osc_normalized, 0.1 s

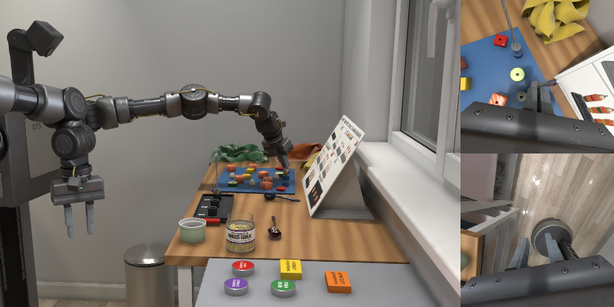R 400 -268 102, 0 0 -100, -71 -71 0, 32. L 695 642 70, 24 47 -85, 88 -47 0, 4. Base. Camera 1056 -1172 511, -30 93 -21, 95 31 0

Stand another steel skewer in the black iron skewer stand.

[0.000, 0.000, 0.000, 0.000, 0.000, 0.000, 0.41, -0.011, -0.055, 0.070, 0.000, 0.000, -0.028, 1.00, 0.000, 0.000, 0.000]
